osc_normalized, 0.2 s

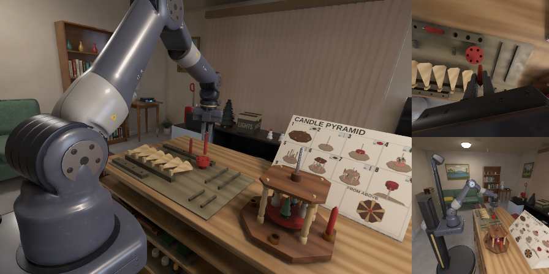R 591 93 1036, 0 0 -100, 46 -89 0, 13. Base. Camera -52 -377 1287, 77 57 -30, 61 -79 7

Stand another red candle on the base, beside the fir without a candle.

[-0.180, -0.227, 0.011, 0.004, -0.003, -0.034, 0.84, 0.000, 0.000, 0.000]
